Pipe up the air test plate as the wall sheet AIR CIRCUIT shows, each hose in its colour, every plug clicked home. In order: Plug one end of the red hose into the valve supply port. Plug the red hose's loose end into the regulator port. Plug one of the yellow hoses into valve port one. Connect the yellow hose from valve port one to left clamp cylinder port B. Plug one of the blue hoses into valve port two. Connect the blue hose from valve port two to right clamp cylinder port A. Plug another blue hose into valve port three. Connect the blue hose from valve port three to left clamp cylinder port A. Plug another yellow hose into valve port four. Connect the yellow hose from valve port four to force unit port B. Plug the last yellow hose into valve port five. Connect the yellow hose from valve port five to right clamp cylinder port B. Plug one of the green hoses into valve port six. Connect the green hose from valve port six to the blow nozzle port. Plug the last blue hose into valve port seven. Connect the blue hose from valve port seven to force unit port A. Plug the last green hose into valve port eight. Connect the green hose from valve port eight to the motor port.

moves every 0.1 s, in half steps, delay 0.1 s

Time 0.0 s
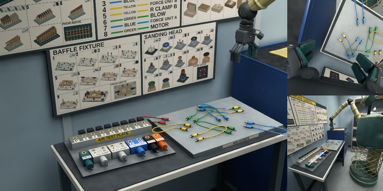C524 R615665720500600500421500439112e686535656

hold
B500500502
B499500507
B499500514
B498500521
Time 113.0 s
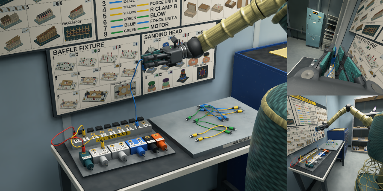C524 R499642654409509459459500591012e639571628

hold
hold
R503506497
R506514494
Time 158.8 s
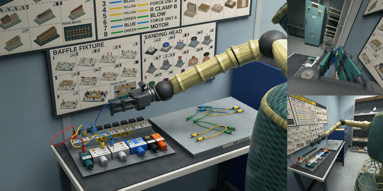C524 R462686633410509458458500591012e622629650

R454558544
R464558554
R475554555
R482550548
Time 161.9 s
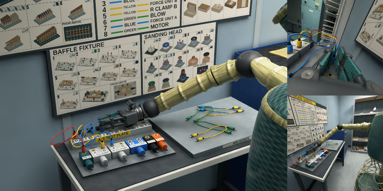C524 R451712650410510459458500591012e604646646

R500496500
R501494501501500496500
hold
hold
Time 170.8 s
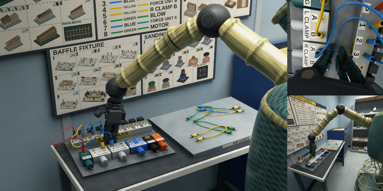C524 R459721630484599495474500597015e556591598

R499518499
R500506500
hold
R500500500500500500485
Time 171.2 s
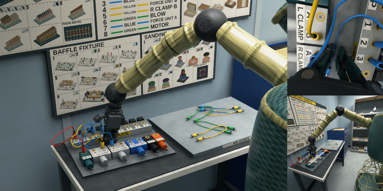C524 R458725630484599496474500597014e555593599

hold
hold
hold
hold
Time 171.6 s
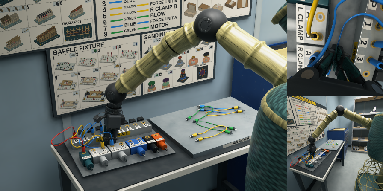C524 R458725630484599495474500597003e555593599

hold
R501494499
R504484499
R507472502
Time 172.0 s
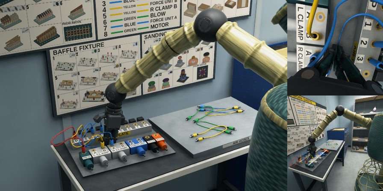C524 R459724629484599496474500597003e555591598

R508464503500498500500e520476506
R510468507500492500500
R510476513500486500500
R507486516500480500500
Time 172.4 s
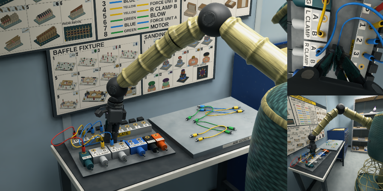C524 R461717631484599495470500595003e559588600

R505496517500476500500
R503512514499480501500
R497524508499488501500
R494528503500494500500
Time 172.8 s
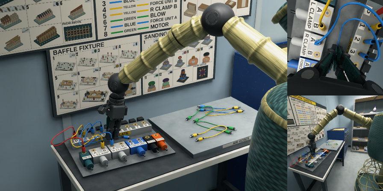C524 R461718634484598492456500590003e561592605

R493528498
R494524497
R496516499
hold
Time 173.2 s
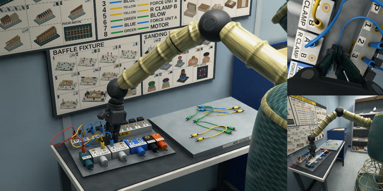C524 R460724634485598492455500589003e559595605

hold
hold
hold
R500500500500500500511
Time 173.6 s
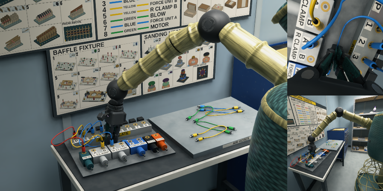C524 R460724634484598492455500589003e559595605

hold
hold
hold
hold
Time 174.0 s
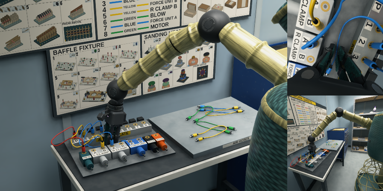C524 R460724634484598492455500589014e559595605

R499494499
R499488499
R500476500
R503468500501500499506
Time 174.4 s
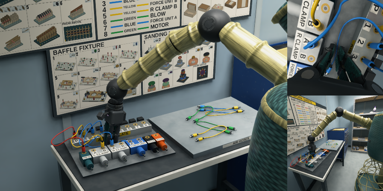C524 R460722634484598492455500589014e559594605

R503462500501500496500e507480493
R503464500503500494509
R507474502504502490500
R508482500506504489504
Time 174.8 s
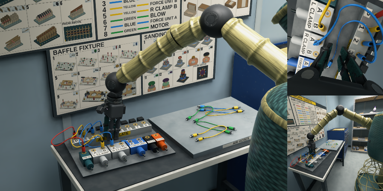C524 R461715634489599494455500589026e560589602

R508490500507504485500
R513494504509504483500
R517498503507504485500
R520498503506504486500
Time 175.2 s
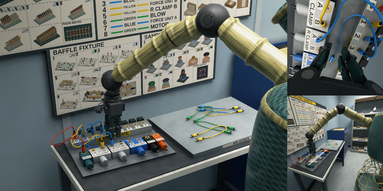C524 R464713635500600500458500591031e555588595

R520498503504502487500
R518498502503502492500
R516500502
R513500502501500499500
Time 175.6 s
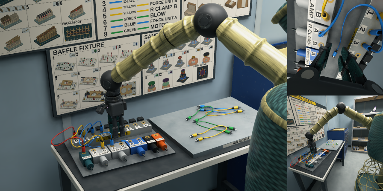C524 R468713635506600502460500592031e554587593

hold
hold
hold
hold
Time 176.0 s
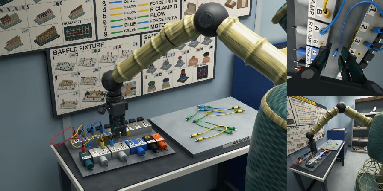C524 R468713635506600503459500591031e554586592

R500508503500496500500
R497520506500490500500
R497534508500490500500
R498542507500494500500
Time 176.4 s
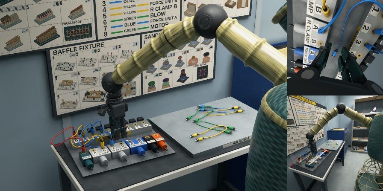C524 R468717637506600503455500589031e553590594

R501544501e491530514
R503540500
R501528501
R500516500
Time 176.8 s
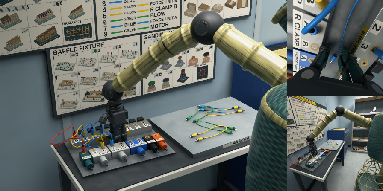C524 R468725637506600503454500589031e551595596

hold
hold
R501506499501500499490
R501506499501500499490
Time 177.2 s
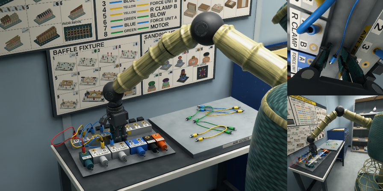C524 R468725637506600503454500589027e551595596

R500506500499500499490
R500506500499500499490
R500506500501500499490
R501504499501500499490
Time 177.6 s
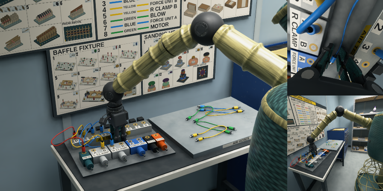C524 R468726637506600503454500589014e551595596

R501504499499500499486
hold
hold
hold
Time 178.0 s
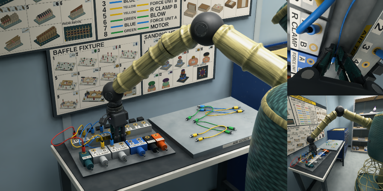C524 R468726637506600503454500589012e551595596

hold
R500504500
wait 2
R500498500
R500492500
R499478499501500501500
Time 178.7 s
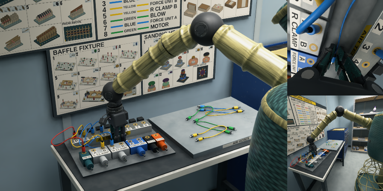C524 R468725637506600503454500589012e551595596

R500466497501502504500
R499460496500504508500
R499460496501506513500
R497460497501508518500e535456505
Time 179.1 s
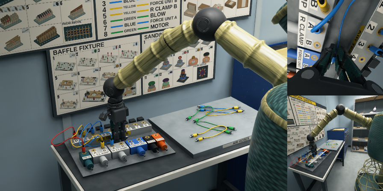C524 R468718637502600503456498590012e555587595

R496460493501512524500e542454509
R496464493499514528500e542454509
R495468491499516531500e542454506
R495470491499518534500e542458506
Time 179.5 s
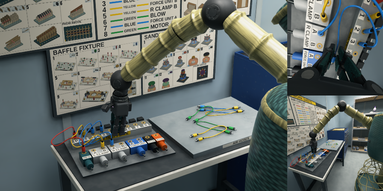C524 R467710635483598505465489593012e564577596

R496472490501518533500e540462504
R496470493501520533500
R495472491501520533500
R496472490499520534500
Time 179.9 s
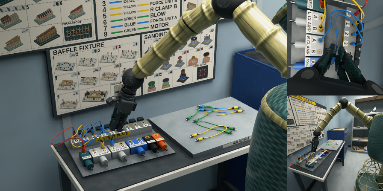C524 R466704633461591510483483597012e571569596

R496472490498520532500
R496474490499520531500
R495476486499520531500
R495480480501520530500
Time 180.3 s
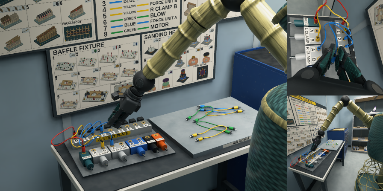C524 R465698631442580517502481598012e576564595

R496484479501520530500e502490490
R495486474502522531500e499496496
R493488473502522531500e500502503
R495490472504520530500e496510507
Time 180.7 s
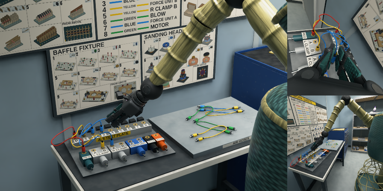C524 R464695626429564527522484596012e576563593

R496492470508520528500e487512504
R496492470511520528500e473514492
R496494470514518529500e465520487
R495494469515516527500e466528494
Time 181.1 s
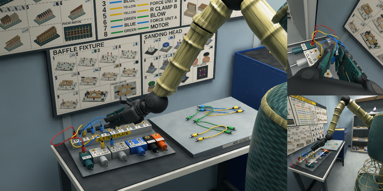C524 R463693620422546542539485591012e572566592

R494494467518518527500e467538506
R492494463518520524500e458542499
R488498456517520523500e452546496
R480502450514522523500e450562506
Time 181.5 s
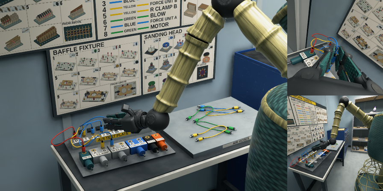C524 R462691613422526557554483582012e564574592

R475508451508522523500e453574517
R471516456504522521500e456582520
R468522458500522520500e453582512
R469532471497518517500e461584518
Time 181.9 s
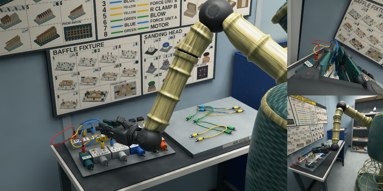C524 R457693603430511571570489571012e554590596

R471540487495514515500e474590531
R474544505496508513500e481580527
R477542517497504508500
R480534522
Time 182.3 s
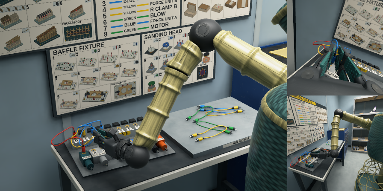C524 R451702602436507577577499564012e549606601

R481528527
R484520527
R487510521
R490504513
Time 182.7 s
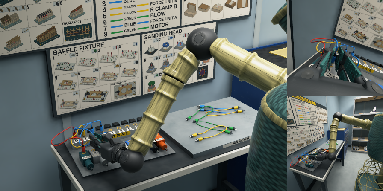C524 R447707607436506577577500564012e549611602

R493502507
hold
hold
R500498500
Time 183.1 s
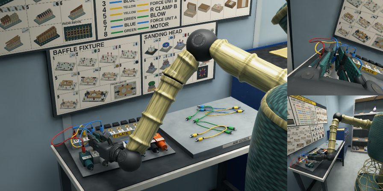C524 R446708609436507577577500564012e549611602

hold
hold
hold
R500506500
R501512501
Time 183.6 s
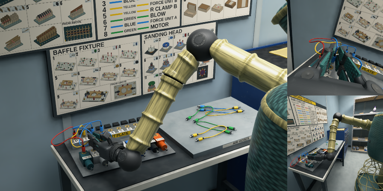C524 R446708609436507577577500564012e549612602

R501514501
R500512500
R499512499
R500514500
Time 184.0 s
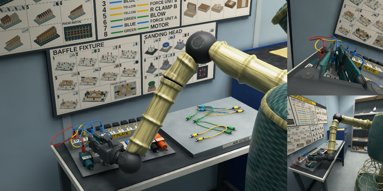C524 R446711609436506577577500564012e548614603

R500518500e493510496
R500520500
R500524500
R500526500
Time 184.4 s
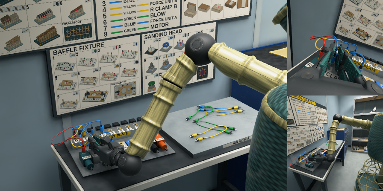C524 R446712609436505577577500564012e547616602

R499522501
R500516500
R500508500
R500500500
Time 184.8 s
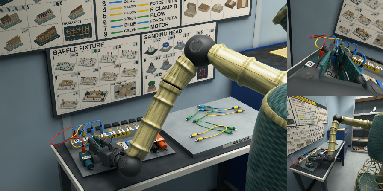C524 R446713609436505577577500564012e547616602

R500498500
R500496500
hold
hold
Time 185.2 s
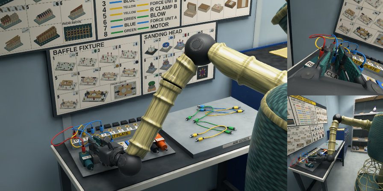C524 R446713609436507577577500564012e547615602

R501498499
R501500499500500500512
hold
R500502500
R500502500
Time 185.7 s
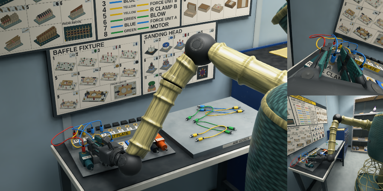C524 R446713609436507577577500564024e547615602

hold
R504498493
R509496489
R514486483
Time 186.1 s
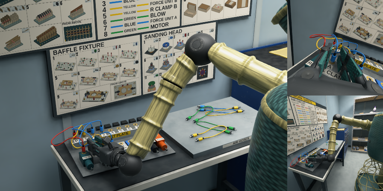C524 R447712608436507577577500564025e547615602

R520474478e504472493
R525462474500498500500
R526454472497494497500
R527456482493490493500
